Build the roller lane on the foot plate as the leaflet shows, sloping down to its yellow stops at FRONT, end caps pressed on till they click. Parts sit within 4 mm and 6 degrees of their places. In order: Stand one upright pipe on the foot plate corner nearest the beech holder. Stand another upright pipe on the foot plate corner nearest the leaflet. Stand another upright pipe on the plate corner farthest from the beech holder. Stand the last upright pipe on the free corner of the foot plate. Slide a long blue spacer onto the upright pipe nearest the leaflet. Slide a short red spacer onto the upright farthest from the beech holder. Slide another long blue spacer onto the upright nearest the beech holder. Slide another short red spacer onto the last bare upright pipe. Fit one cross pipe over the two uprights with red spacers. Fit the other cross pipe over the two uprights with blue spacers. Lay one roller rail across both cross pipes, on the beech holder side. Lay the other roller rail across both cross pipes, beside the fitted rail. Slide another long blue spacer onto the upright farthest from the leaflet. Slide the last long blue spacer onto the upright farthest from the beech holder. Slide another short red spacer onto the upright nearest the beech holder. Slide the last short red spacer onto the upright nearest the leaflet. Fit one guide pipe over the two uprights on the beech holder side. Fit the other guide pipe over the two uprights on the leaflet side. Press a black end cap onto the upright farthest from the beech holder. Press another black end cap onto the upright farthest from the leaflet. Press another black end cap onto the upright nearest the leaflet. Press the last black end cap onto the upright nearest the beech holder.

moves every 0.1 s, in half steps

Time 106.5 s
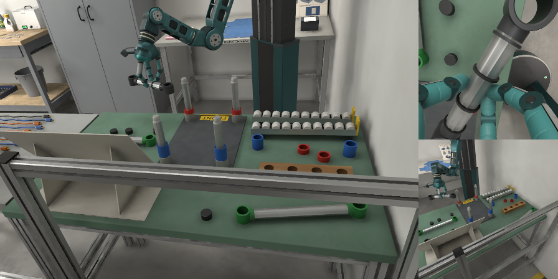C533 R431617551499600500557500582015t500465652i506503651m494503652e492595593

R561428430501460498500
R594446438500456500500
R618464453498458499500
R628476467499464497500
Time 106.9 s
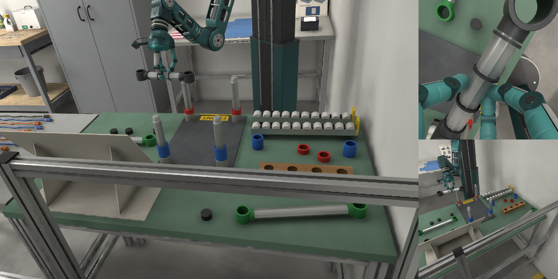C533 R451607539499600500530500595015t500465652i506503651m494503652e493594586

R631486483499476497500
R629492497499486497500
R623500512
R610508520501502498500
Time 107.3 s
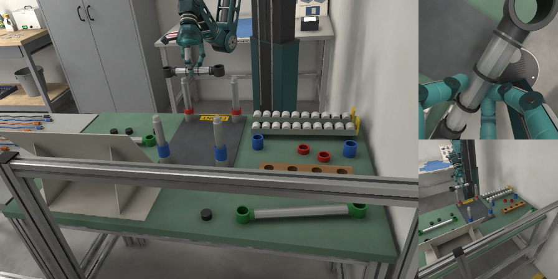C533 R477606539499600500521500598015t500465652i506503651m494503652e506598588

R583518521501506498500
R554524518
R523516509
R506506502
